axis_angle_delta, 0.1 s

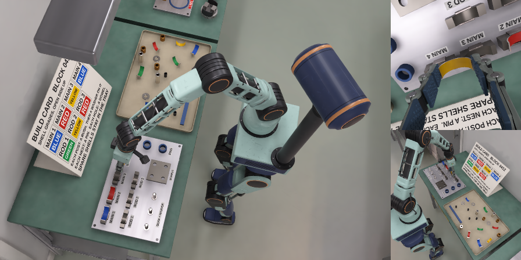R 496 255 99, 12 -1 -99, 11 99 1, 52. Base. Camera 256 789 1641, 0 -43 -90, -97 -21 10

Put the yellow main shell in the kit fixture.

position: 1.2 3.3 0.0; rotation: -0.02 -0.20 0.98 5.6; gripper: 4.3
base: 0.0 0.0 0.0
